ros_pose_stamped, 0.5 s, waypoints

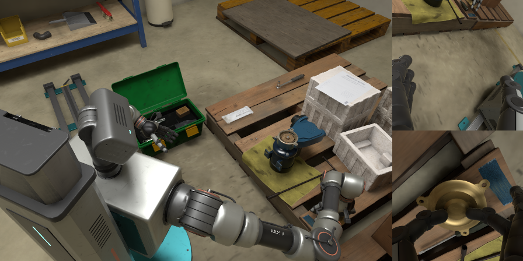R 501 -671 191, 1 -1 -100, -37 93 -1, 24, tips 0 -23 130, 23 82 143, 0 19 131, -23 87 141. L 487 98 338, -3 -86 -51, -87 -23 43, 126, tips 0 76 145, 23 -74 147, 0 -74 147, -23 -74 147. Base. Camera -292 -444 1399, 62 31 -72, 41 -91 -4
right_pose: {position: {x: 0.5009, y: -0.6708, z: 0.1913}, orientation: {x: -0.186, y: 0.982, z: -0.005, w: 0.002}}
right_gripper: {position: 0.0235}
right_thumb: {thumb_x: 0.0000, thumb_y: -0.0226, thumb_z: 0.1297}
right_index: {index_x: 0.0230, index_y: 0.0817, index_z: 0.1434}
right_middle: {middle_x: 0.0000, middle_y: 0.0186, middle_z: 0.1309}
right_ring: {ring_x: -0.0230, ring_y: 0.0873, ring_z: 0.1405}
left_pose: {position: {x: 0.4875, y: 0.0976, z: 0.3384}, orientation: {x: 0.747, y: -0.443, z: 0.240, w: 0.433}}
left_gripper: {position: 0.1261}
left_thumb: {thumb_x: 0.0000, thumb_y: 0.0757, thumb_z: 0.1449}
left_index: {index_x: 0.0230, index_y: -0.0741, index_z: 0.1465}
left_middle: {middle_x: 0.0000, middle_y: -0.0741, middle_z: 0.1465}
left_ring: {ring_x: -0.0230, ring_y: -0.0741, ring_z: 0.1465}
base: {forward: 0.0000, left: 0.0000, turn_left: 0.000}

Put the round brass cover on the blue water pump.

right_pose: {position: {x: 0.5150, y: -0.6535, z: 0.3013}, orientation: {x: -0.136, y: 0.991, z: 0.000, w: 0.000}}
right_gripper: {position: 0.0095}
right_thumb: {thumb_x: 0.0000, thumb_y: -0.0132, thumb_z: 0.1250}
right_index: {index_x: 0.0230, index_y: 0.0786, index_z: 0.1445}
right_middle: {middle_x: 0.0000, middle_y: 0.0031, middle_z: 0.1230}
right_ring: {ring_x: -0.0230, ring_y: 0.0777, ring_z: 0.1448}
left_pose: {position: {x: 0.4875, y: 0.0978, z: 0.3390}, orientation: {x: 0.747, y: -0.443, z: 0.240, w: 0.433}}
base: {forward: 0.0001, left: 0.0002, turn_left: 0.000}
